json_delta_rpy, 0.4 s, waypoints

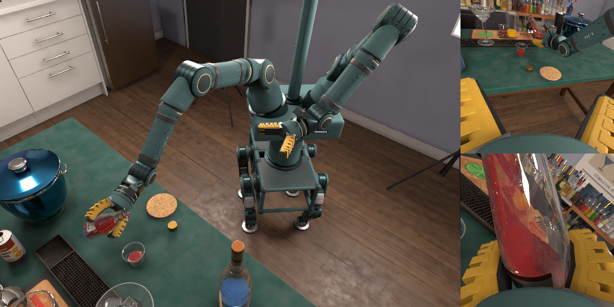R 670 -691 101, 87 -48 -12, -26 -65 71, 54. L 471 -202 210, 40 -90 -17, -91 -41 0, 87. Camera 1189 -386 869, -71 7 -70, 8 100 2

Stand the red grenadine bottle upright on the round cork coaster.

{"right": {"position": {"x": -83.7, "y": 88.0, "z": 7.6}, "rotation": {"roll": 26.5, "pitch": -10.1, "yaw": 0.4}, "grip": 0.51}, "left": {"position": {"x": -0.4, "y": 0.7, "z": 0.4}}}
